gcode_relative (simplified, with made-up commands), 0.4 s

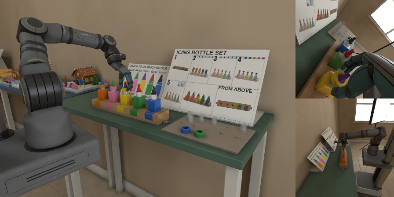R 424 111 118, 0 1 -100, -3 -100 -1, 42, tips 12 12 105, 20 66 105, 5 67 106. Base. Camera -98 -661 329, 62 74 -28, 76 -65 -4

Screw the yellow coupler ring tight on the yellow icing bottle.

G91 G1 X-0.2 Y0.4 Z2.1 A-0.2 B0.1 C45.1 S42.3
